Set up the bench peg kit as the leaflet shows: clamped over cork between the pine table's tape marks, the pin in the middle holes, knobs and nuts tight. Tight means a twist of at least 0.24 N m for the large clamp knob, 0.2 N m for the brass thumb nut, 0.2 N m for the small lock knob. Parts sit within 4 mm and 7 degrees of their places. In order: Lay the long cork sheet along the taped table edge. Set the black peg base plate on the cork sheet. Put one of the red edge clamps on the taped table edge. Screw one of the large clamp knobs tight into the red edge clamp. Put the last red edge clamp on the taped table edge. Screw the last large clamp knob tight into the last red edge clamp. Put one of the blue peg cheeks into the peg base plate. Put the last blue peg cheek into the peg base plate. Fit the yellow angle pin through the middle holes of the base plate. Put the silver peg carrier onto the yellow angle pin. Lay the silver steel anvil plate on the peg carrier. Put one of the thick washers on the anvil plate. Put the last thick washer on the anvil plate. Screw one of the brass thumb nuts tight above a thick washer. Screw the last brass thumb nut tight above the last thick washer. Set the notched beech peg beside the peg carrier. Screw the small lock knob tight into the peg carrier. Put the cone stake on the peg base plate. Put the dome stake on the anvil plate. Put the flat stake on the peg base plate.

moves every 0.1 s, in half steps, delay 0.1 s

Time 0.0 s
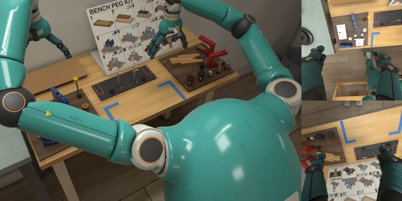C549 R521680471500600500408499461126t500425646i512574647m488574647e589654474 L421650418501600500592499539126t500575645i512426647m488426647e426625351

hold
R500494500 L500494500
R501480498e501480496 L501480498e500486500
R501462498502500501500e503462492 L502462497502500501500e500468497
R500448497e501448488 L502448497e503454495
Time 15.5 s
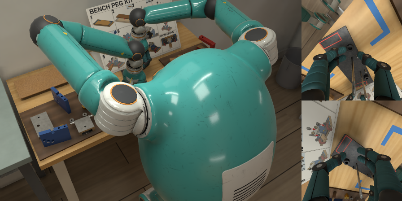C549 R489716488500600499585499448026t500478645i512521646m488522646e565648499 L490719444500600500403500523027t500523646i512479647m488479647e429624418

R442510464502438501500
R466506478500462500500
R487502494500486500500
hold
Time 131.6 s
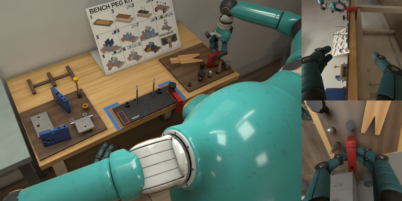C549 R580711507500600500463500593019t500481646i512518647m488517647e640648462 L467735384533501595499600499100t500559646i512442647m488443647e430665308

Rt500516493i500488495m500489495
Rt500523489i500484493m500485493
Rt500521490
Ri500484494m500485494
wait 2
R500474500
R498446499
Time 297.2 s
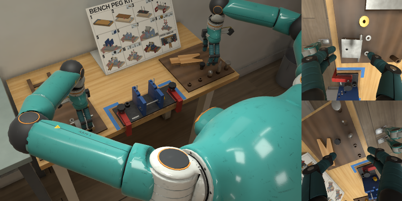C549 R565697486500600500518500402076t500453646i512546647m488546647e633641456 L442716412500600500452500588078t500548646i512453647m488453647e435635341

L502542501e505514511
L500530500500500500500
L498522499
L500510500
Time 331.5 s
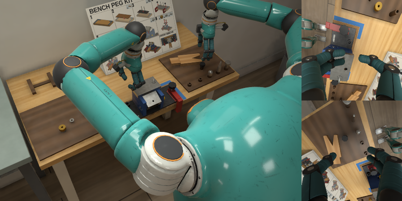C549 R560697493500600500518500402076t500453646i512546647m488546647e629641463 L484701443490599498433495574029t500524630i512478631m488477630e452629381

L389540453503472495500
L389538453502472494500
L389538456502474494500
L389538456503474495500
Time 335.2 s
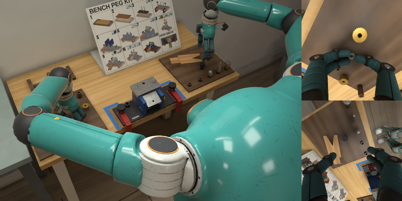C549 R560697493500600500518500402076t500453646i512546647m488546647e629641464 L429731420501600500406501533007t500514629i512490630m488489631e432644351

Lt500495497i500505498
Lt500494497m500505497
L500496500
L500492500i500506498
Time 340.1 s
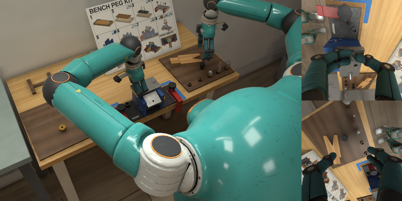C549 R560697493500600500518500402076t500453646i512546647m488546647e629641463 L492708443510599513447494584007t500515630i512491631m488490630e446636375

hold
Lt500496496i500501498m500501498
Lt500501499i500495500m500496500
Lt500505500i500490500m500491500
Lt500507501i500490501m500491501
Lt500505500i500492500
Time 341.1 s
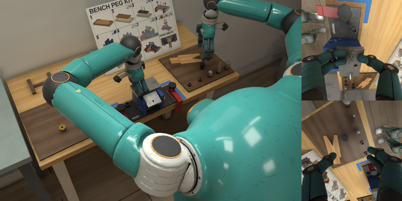C549 R560697493500600500518500402076t500453646i512546647m488546647e629641463 L492708443510599513447494584022t500520629i512480630m488481631e446636374

Li500499501
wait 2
L500478500i500500501
L496460499
L478462497497492500500i500501500
L455482495496482499500i500502500
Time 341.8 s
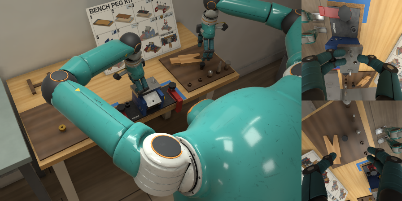C549 R560697493500600500518500402076t500453646i512546647m488546647e629641463 L492703443510599513447494584023t500521629i512479631m488481630e445634374

L434504493493466500500
L421520490490450500500
L411530491490442500500
L400534488490440500500t500504500i500496500m500495500
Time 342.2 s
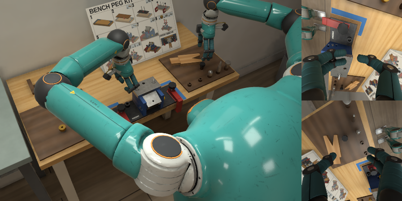C549 R560697493500600500518500402076t500453646i512546647m488546647e629641463 L481703442508599511432498573023t500521629i512481631m488481630e442633370

L396538488490442500500t500513500i500487500m500487500
L398536489490442503500t500515506i500479511m500479511
L405534489492446504500t500520514i500478515m500479515
L411532491494450505500t500523514i500477513m500477513
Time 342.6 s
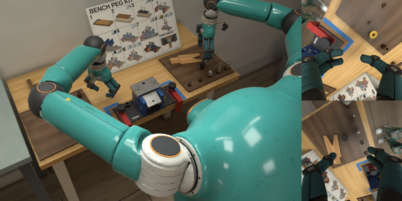C549 R560697493500600500518500402076t500453646i512546647m488546647e629641463 L457711439504600504405502531043t500530631i512470634m488470633e439637365

L427526492495458504500
L447518495498470503500i500491502m500491502
L472510498499484502500t500504501
hold
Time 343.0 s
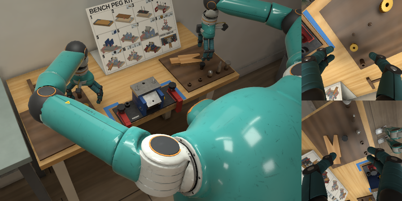C549 R560697493500600500518500402076t500453646i512546647m488546647e629641463 L440717437501600500400501500088t500553645i512448647m488448646e439640365

Lt500502500
Lt500501500
Lt500501500
Lt500504501i500497501m500496501
Lt500510501i500490501m500490501
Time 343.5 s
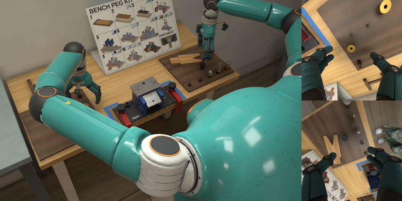C549 R560697493500600500518500402076t500453646i512546647m488546647e629641463 L439718437500600500400500498091t500555645i512446647m488446646e439640365

Lt500515501i500484500m500484501
Lt500513500i500484499m500484499
Lt500507500
Lt500506499m500495499
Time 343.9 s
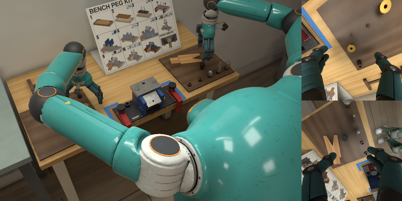C549 R560697493500600500518500402076t500453646i512546647m488546647e629641463 L440718437500600500400500498121t500569646i512431647m488431647e439640365

hold
hold
Lt500496499i500505500m500505500
Lt500488500i500512500m500513500
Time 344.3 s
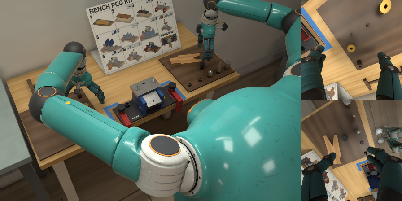C549 R560697493500600500518500402076t500453646i512546647m488546647e629641463 L439718437500600500400500498126t500575645i512426646m488426646e439640365

Lt500488500i500512500m500513500
Lt500489500i500511500m500512500
Lt500493500i500511500m500512500
Lt500495500i500512500m500512500
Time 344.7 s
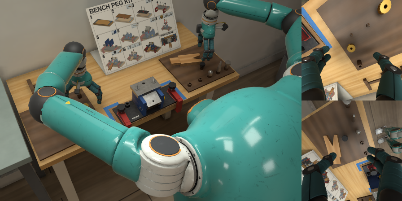C549 R560697493500600500518500402076t500453646i512546647m488546647e629641463 L439718437500600500400500498106t500562646i512439647m488440647e439640365

Lt500495500i500511500m500512500
Lt500494500i500511500m500512500
Lt500492500i500512500m500512500
Lt500491500i500512500m500512500
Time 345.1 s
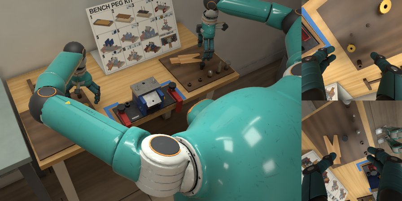C549 R560697493500600500518500402076t500453646i512546647m488546647e629641463 L439718437500600500400500498085t500555646i512452647m488454647e439640365

Lt500491500i500512500m500512500
Lt500491500i500512500m500512500
Lt500491500i500506500m500505500
Lt500491500i500505500m500505500
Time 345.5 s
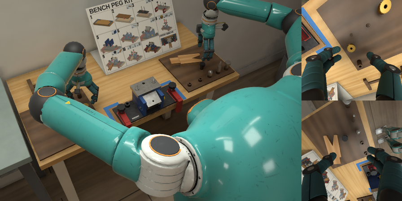C549 R560697493500600500518500402076t500453646i512546647m488546647e629641463 L439718437500600500400500498061t500545646i512466647m488468647e439640365

Lt500488500i500504500
Lt500495500i500501500m500501500
Lt500492498i500508498m500508498
Lt500496500i500501500m500501500
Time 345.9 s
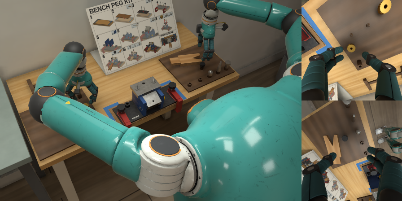C549 R560697493500600500518500402076t500453646i512546647m488546647e629641463 L440718437500600500400500498045t500533646i512472647m488472647e439640365

Lt500492498i500506499m500505499
Lt500483495i500511497m500510497
Lt500499500i500498500m500498500
Li500495501m500495501
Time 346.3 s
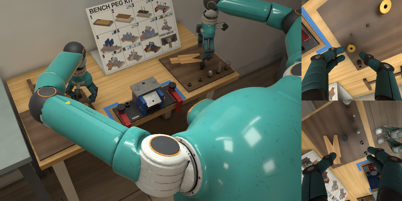C549 R560697493500600500518500402076t500453646i512546647m488546647e629641463 L440718437500600500400500498029t500524644i512478645m488478645e439640365

hold
hold
hold
L500518500
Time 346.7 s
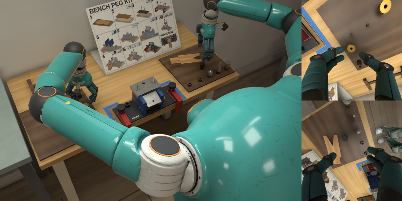C549 R560697493500600500518500402076t500453646i512546647m488546647e629641463 L440718437500600500400500498036t500527645i512474646m488474646e439640365

L498536499500498497500
L498542499
L499534502
L499528502
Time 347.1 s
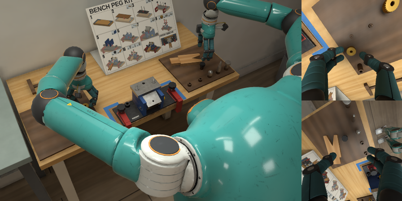C549 R560697493500600500518500402076t500453646i512546647m488546647e629641463 L439723437502600500400502497037t500528645i512473646m488473646e440643365

L500520500
hold
L500504500
Lt500497500i500504500m500503500
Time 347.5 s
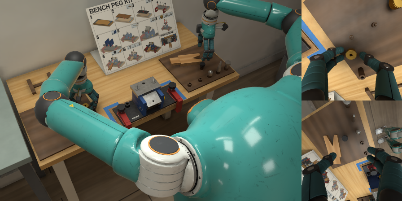C549 R560697493500600500518500402076t500453646i512546647m488546647e629641463 L439728437502600500400502497037t500528645i512473646m488473646e440646366

L500500500t500496500i500505500m500504500
hold
Lt500496500i500505500m500504500
Lt500496500i500505500m500504500
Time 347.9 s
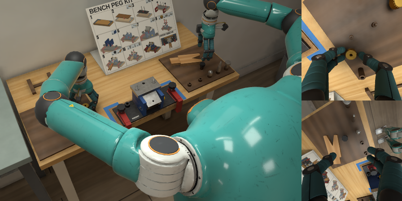C549 R560697493500600500518500402076t500453646i512546647m488546647e629641463 L439728437502600500400502497032t500525645i512476646m488476646e440646366

Lt500496500m500504500
Lt500496500i500505500m500504500
Lt500496500i500505500m500504500
Lt500496500i500502500m500504500
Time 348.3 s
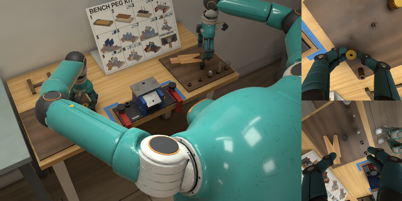C549 R560697493500600500518500402076t500453646i512546647m488546647e629641463 L439728437502600500400502497022t500520645i512482647m488480646e440646366

Lt500501501i500499500m500504501
Lt500502500m500504500
Lt500497499i500504499m500501500
Lt500490497i500508498m500504498
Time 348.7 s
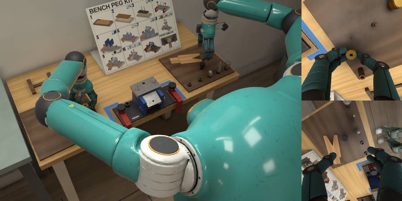C549 R560697493500600500518500402076t500453646i512546647m488546647e629641463 L439728437502600500400502497020t500520646i512482647m488484647e440646366

Lm500504498
Lt500491497i500508498m500506498
L500496500t500491496i500509497m500507497
L500476500t500490496i500510497m500508497
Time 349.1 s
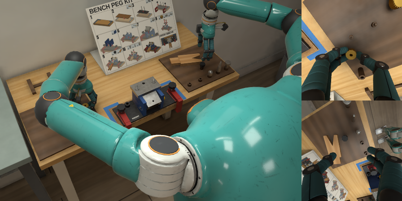C549 R560697493500600500518500402076t500453646i512546647m488546647e629641463 L439728437502600500400502497017t500518645i512483647m488484646e440646366

L504452501500498500500
L524440505t500489496
L547442509500496500500i500510496m500508497e503462507
L570444515500490500500t500487496i500512496m500510497e508462516
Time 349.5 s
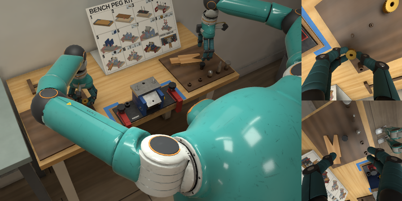C549 R560697493500600500518500402076t500453646i512546647m488546647e629641463 L441720437501600500400501496017t500518645i512484647m488484646e439641365

L582450519500486500500t500486495
L595456521500484500500
L605454525500484500500m500510496
L610454524500484500500i500512495
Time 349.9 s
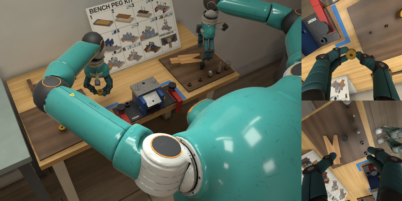C549 R560698493500600500518500402076t500453646i512546647m488546647e629641463 L459708441501600500401501487016t500517645i512484647m488485646e442634370

L610454524500484500500
L607452525500484500500
L607454525500484500500
L603458524500484500500
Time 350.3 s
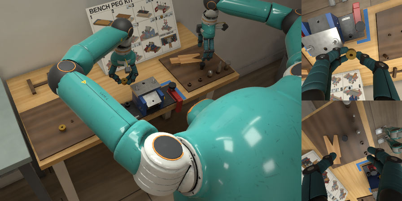C549 R560697493500600500518500402076t500453646i512546647m488546647e629641463 L483698447501600500403501475016t500518645i512484647m488485646e451629380

L597464522500484500500
L581480518502488501500
L567498516502492501500
L539526511
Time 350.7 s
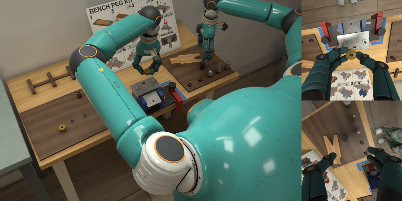C549 R560697493500600500518500402076t500453646i512546647m488546647e629641463 L504691452500600500407500464016t500518645i512484647m488485646e463626389

L514542505
L500532500
L498510499
hold
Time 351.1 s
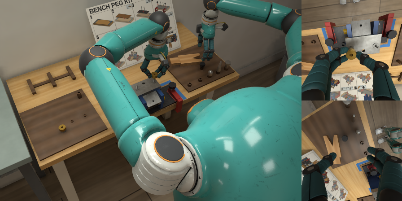C549 R560697493500600500518500402076t500453646i512546647m488546647e629641463 L509697453500600500407500463016t500518645i512484647m488485646e467629392

hold
L500502500
L499504502500498497500
L498506503499498494500
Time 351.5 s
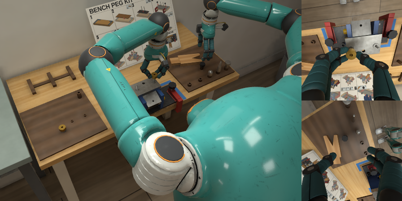C549 R560697493500600500518500402076t500453646i512546647m488546647e629641463 L509697453500600500407500462016t500518645i512484647m488485646e466629392

L498508503
L499510502
L500510500
L500510500
